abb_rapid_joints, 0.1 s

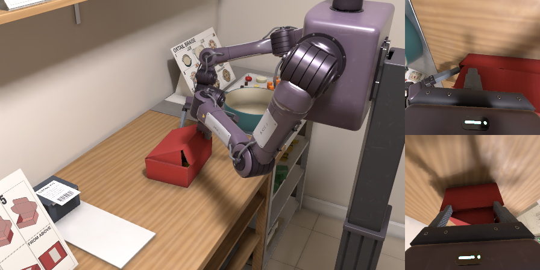R joints 59 30 -72 48 -70 13 5, 562 -164 87, -5 54 -84, -100 -8 1, 99. L joints 20 -3 -34 83 -54 -69 90, 476 -106 114, 23 -34 -91, 5 94 -33, 0. Torso joints 909. Base. Camera -135 1123 885, 40 -78 -49, -88 -47 2
T_ROB_R: MoveAbsJ [59.5,30.4,-71.5,48.0,-70.2,12.6,5.4], vmax, fine, tool0;
T_ROB_R: g_MoveTo 99.5;
T_ROB_L: MoveAbsJ [19.9,-2.9,-34.1,82.5,-53.8,-68.9,89.8], vmax, fine, tool0;
T_ROB_L: g_MoveTo 0.0;
Set_torso [908.7];
Set_base [0.0,0.0,0.0];

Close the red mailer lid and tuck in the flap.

T_ROB_R: MoveAbsJ [58.3,30.9,-71.5,49.2,-68.5,11.4,5.3], vmax, fine, tool0;
T_ROB_R: g_MoveTo 100.2;
T_ROB_L: MoveAbsJ [21.4,-3.5,-33.5,80.9,-53.6,-68.5,89.2], vmax, fine, tool0;
T_ROB_L: g_MoveTo 0.2;
